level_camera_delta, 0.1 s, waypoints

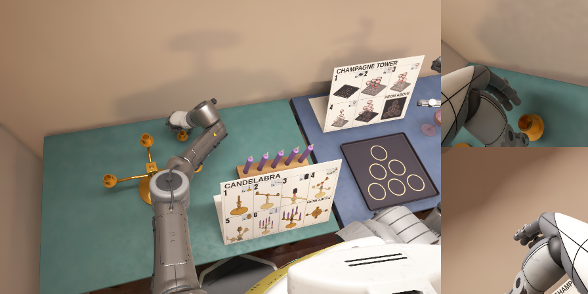R 596 565 495, -86 11 49, 44 -30 85, 104, tips 9 -10 133, 25 112 135, 7 113 135, -11 113 131. L -87 1042 601, 0 100 0, 94 0 -35, 45, tips 14 -20 134, 26 -81 136, 7 -82 135, -11 -44 72. Base. Camera 1123, 6 89 45, 100 -7 0

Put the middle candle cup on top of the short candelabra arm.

R501500500500500500500 L500511501500501500501t500500500i500501499m500501500r500501499 B500500500
